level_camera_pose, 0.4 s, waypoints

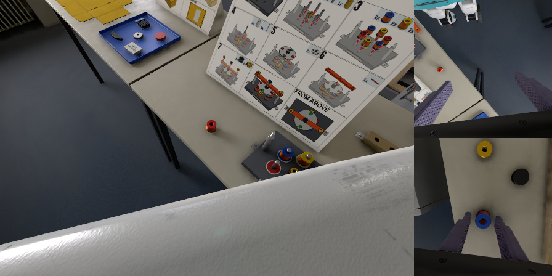R 687 482 309, 0 100 0, -88 0 -48, 48. L -262 28 206, 0 100 0, -97 0 -24, 128. Base. Head -14 60. Camera 510, 0 87 50, 100 0 0
R672621327500600500412500452048 L435507302500600500403500476128 B500500500 E500500

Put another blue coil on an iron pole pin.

R672622327500600500412500452008 E503498
